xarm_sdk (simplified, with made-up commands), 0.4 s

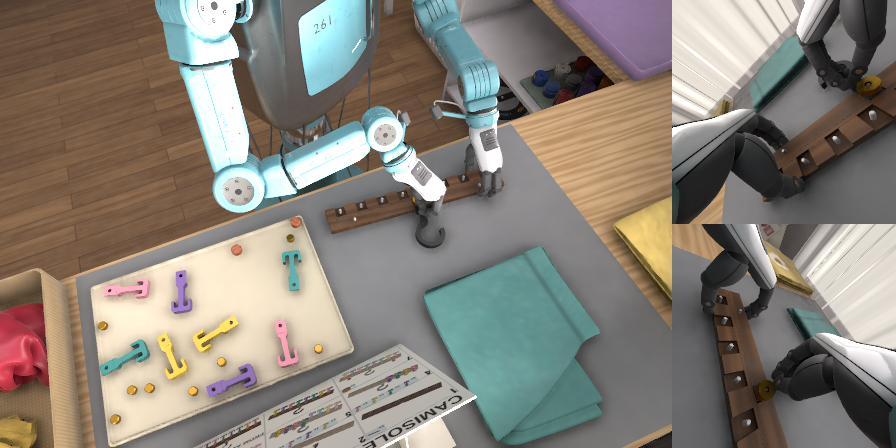R 434 -94 31, 0 0 -100, 100 5 0, 0, tips 17 47 123, 24 57 126, 6 51 124. L 486 43 17, 0 0 -100, -88 48 0, 50, tips 12 -14 124, 21 -78 125, 5 -80 125. Base. Camera 651 -587 880, -34 35 -87, 77 63 -5
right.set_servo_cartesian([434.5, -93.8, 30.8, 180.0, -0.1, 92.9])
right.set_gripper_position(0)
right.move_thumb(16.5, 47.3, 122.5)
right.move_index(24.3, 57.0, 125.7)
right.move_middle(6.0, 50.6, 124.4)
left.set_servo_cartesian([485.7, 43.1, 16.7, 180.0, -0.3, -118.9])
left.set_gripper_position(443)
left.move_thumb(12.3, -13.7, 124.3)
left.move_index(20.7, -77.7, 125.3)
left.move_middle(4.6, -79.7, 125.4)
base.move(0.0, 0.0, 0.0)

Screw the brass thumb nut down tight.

right.set_servo_cartesian([434.6, -93.5, 48.1, 179.9, 0.0, 100.1])
right.move_thumb(17.8, 63.0, 115.3)
right.move_index(21.6, 44.6, 121.1)
right.move_middle(5.5, 41.9, 120.0)
left.set_servo_cartesian([486.7, 42.9, 16.7, 180.0, -0.2, -118.3])
left.set_gripper_position(310)
left.move_thumb(23.3, -49.8, 114.3)
left.move_index(20.3, -55.3, 120.5)
left.move_middle(3.5, -67.4, 122.5)
